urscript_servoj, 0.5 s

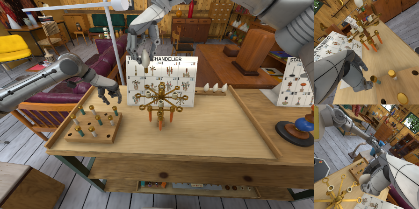R joints 106 40 -62 87 132 -77 -36, 558 66 1172, 0 -1 -100, -36 93 -1, 26, tips 15 29 134, 26 72 136, 7 71 135, -12 46 60. L joints 49 68 -34 116 101 -71 -22, 583 246 938, 0 0 -100, -26 97 0, 21, tips 14 -25 135, 16 -78 136, 7 -47 80, -11 -44 71. Torso joints 631. Base. Camera 140 6 1335, 74 3 -68, 4 -100 0
servoj([1.8555, 0.6989, -1.0846, 1.5157, 2.3104, -1.3485, -0.6199]) # right
rq_move(191) # right
set_thumb([0.015, 0.029, 0.134]) # right
set_index([0.026, 0.072, 0.136]) # right
set_middle([0.007, 0.071, 0.135]) # right
set_ring([-0.012, 0.046, 0.060]) # right
servoj([0.8612, 1.1912, -0.5952, 2.0218, 1.7556, -1.2445, -0.3886]) # left
rq_move(203) # left
set_thumb([0.014, -0.025, 0.135]) # left
set_index([0.016, -0.078, 0.136]) # left
set_middle([0.007, -0.047, 0.080]) # left
set_ring([-0.011, -0.044, 0.071]) # left
set_torso([0.631])
set_base([0.000, 0.000, 0.0000])

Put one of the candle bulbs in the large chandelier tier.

servoj([1.7281, 0.6656, -1.1085, 1.5786, 2.2675, -1.3204, -0.7732]) # right
rq_move(228) # right
set_thumb([0.016, 0.050, 0.128]) # right
set_index([0.024, 0.059, 0.132]) # right
set_middle([0.006, 0.061, 0.131]) # right
servoj([0.8606, 1.1932, -0.5941, 2.0242, 1.7565, -1.2443, -0.3877]) # left
set_index([0.016, -0.077, 0.136]) # left
set_middle([0.007, -0.047, 0.079]) # left
